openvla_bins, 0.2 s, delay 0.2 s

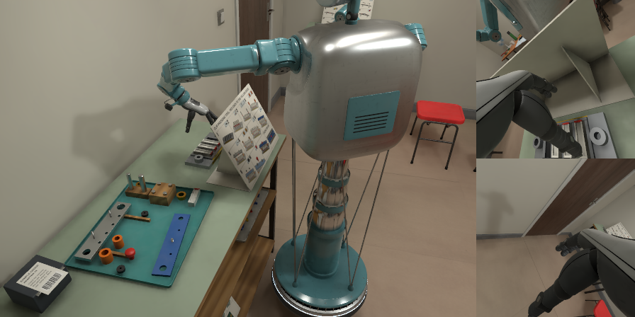R 421 -508 1719, 3 82 57, -26 -54 80, 96, tips 15 -12 123, 21 106 124, 4 106 125. L -150 -120 1459, 4 81 59, -100 7 -4, 96, tips 15 9 124, 24 -103 125, 7 -103 125. Base. Camera 898, -3 -82 -57

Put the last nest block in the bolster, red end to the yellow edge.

128 128 128 128 128 128 255 128 128 128 128 128 128 128 128 128 124 146 87 125 78 94 255 128 128 128 128 128 128 128 128 128 128 128 128
